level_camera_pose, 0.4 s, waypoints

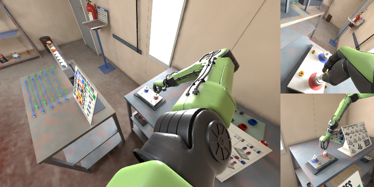R 135 658 571, 0 100 0, -62 0 78, 3, tips 15 38 124, 24 57 125, 6 55 125, -10 42 60. Base. Head -52 50. Camera 1607, 0 77 64, 100 0 0
R534665393500600500438500578003t500500500i500500500m500500500r500500500 B500500500 E500500

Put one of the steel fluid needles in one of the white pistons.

R534667393500600500438500578000t500505499i499497499m500497499r500500499
